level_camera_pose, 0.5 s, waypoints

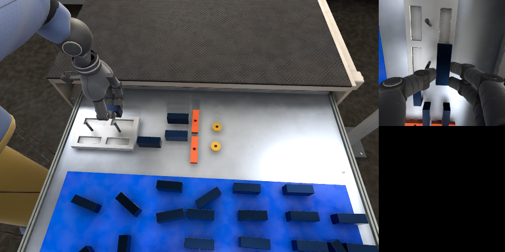R -253 562 394, -1 100 1, 5 -1 100, 18, tips 0 -19 175, 15 21 178, -15 21 177. Base. Camera 670, -2 86 50, 100 3 0
R437640349499600501505499600018t500500500i500500500m500500500 B500500500

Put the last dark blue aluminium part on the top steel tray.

R469645347500600501505499600003t500525488i500477490m500479491
